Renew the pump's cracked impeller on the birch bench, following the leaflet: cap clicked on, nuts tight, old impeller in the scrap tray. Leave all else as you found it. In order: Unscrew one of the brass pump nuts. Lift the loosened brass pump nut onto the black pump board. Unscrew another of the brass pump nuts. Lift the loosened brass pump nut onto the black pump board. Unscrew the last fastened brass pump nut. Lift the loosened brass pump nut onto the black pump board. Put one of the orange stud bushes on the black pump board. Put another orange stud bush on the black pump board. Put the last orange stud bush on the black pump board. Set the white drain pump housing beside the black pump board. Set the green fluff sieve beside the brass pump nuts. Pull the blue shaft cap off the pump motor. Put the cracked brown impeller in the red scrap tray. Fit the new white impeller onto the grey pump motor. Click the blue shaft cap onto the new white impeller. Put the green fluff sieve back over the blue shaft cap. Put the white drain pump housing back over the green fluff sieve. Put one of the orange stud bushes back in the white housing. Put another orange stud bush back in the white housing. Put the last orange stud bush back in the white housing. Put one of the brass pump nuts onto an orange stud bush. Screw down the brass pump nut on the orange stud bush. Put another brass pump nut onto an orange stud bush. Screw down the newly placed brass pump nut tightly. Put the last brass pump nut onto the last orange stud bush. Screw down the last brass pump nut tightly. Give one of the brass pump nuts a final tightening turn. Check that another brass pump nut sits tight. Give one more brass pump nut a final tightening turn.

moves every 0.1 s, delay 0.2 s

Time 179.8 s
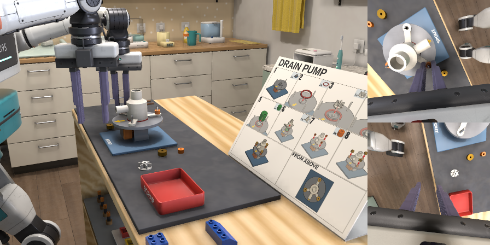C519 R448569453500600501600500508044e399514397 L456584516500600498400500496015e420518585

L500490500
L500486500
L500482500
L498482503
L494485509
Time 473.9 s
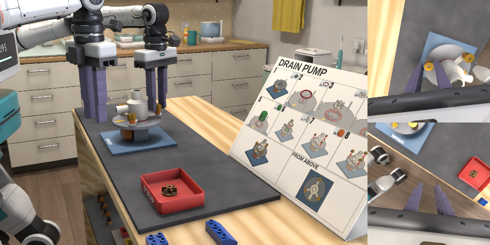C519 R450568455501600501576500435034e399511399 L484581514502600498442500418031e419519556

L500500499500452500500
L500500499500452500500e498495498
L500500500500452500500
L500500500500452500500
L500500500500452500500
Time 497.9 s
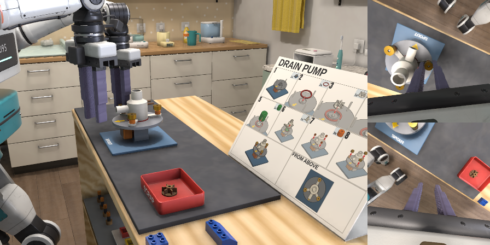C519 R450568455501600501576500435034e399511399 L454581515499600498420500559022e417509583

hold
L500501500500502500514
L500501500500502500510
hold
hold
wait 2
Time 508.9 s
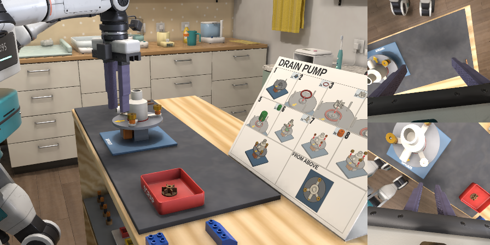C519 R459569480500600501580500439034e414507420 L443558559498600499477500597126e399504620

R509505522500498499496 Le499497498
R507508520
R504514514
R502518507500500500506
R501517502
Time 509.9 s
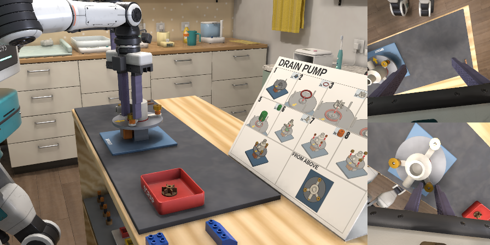C519 R464579495501600501581500442033e421511432 L442557560498600499478500598126e398503620

hold
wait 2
R501500500
R501500500500500500467
hold
hold
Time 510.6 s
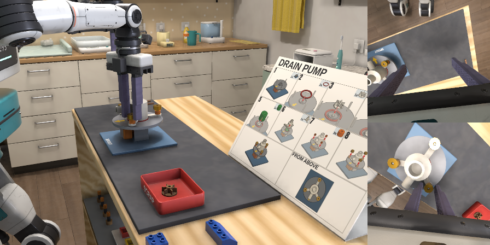C519 R465580495501600501581500441033e421511432 L442558560498600499478500598126e398504620

hold
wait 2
R501500500500501500500
R501500500500504500500
R501500500500509500500
R501500500500516500500
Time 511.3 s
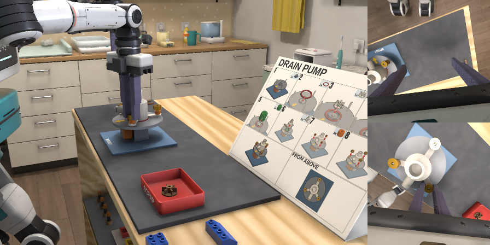C519 R465580495501600501581500441022e421511432 L442558560498600499478500598126e398504620

R501500500500521500500
R501500501500523500500
R501500501500524500500
R501500501500523499500
R501500501500520499500
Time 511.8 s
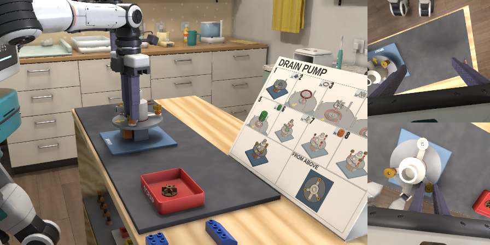C519 R465580495501600501561500420022e421510433 L442558560498600499478500598126e398504620

R501501500500516500500
R501501500500512500500
R501501500500507500500
hold
hold
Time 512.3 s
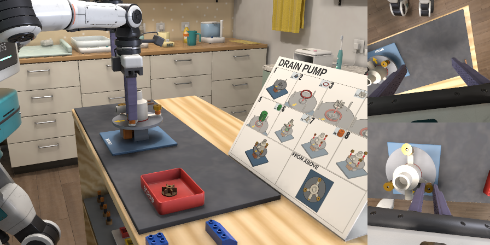C519 R466580495501600501532500405022e421509433 L442558560498600499478500598126e398504620

R501501500500502500515
R501501500500502500511
hold
hold
hold
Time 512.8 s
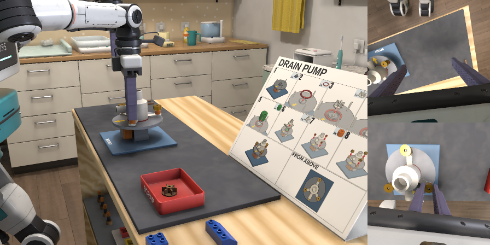C519 R466580495501600500530500405022e421509433 L442558560498600499478500598126e398504620

hold
R499499500500499500500
R499497500
R500493500500498500500
R500489499500497500500
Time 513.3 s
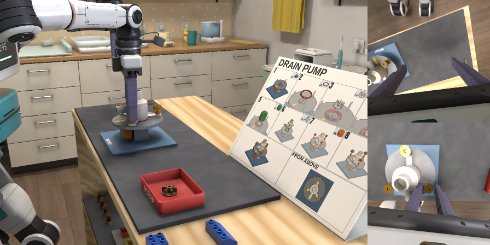C519 R466580495501600500530500405033e421509433 L442558560498600499478500598126e398504620

R500484499500496500500
R500480498500494500500
R498480495500491500507
R494482489500486500500e492491490
R491485484500483500515
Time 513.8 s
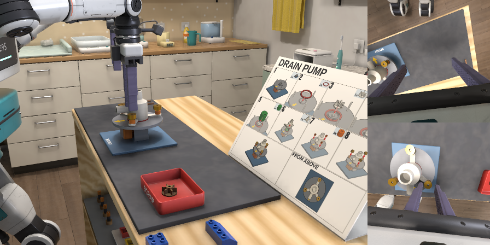C519 R465572494501600501538500408033e419507433 L442558560498600499478500598126e398504620

R491489481500483500500
R491492480500482500524
R490493480500482500500
R489493481500483500511
R488493481500483501500
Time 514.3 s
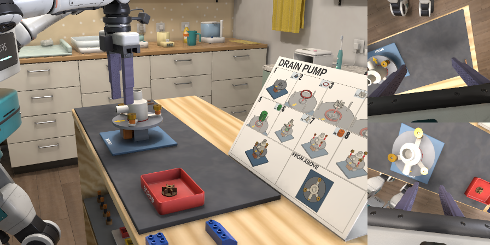C519 R460565485502600501566500425057e415504424 L442558560498600499478500598126e398504620

R486494480499482501513
R484494480499482500500
R484495480500483500513
R483496480500483501500
R483496480500482501514
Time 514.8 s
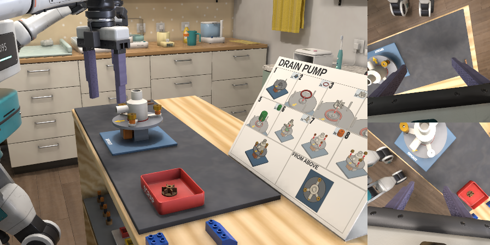C519 R452561473501600501588499452091e409505413 L442558560498600499478500598126e398504620

R483496480500482501500
R484497481500483500511e485503483
R485497482499485500500
R486497484499487501507
R489497487500489501500
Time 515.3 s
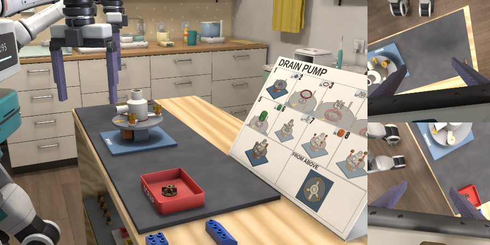C519 R442560462501600502599499484119e401508402 L442558560498600499478500598126e398504620

R493498491500492501500
R496499494500495500500
R498499497
hold
hold
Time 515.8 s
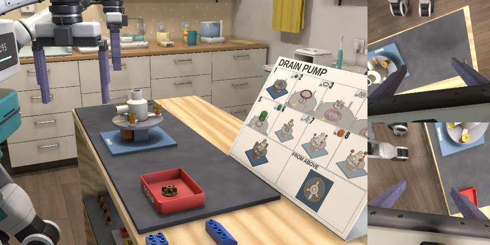C519 R438558456500600502600500500126e396510397 L442558560498600499478500598126e398504620

hold
hold
hold
hold
hold
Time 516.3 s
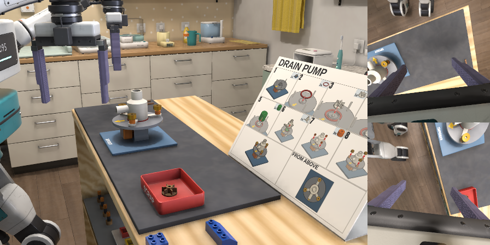C519 R438558456500600502600500499126e396510396 L442558560498600499478500598126e398504620

hold
hold
hold
hold
hold
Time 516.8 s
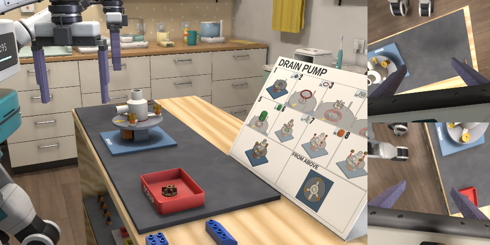C519 R438558456500600502600500499126e396510396 L442558560498600499478500598126e398504620

done
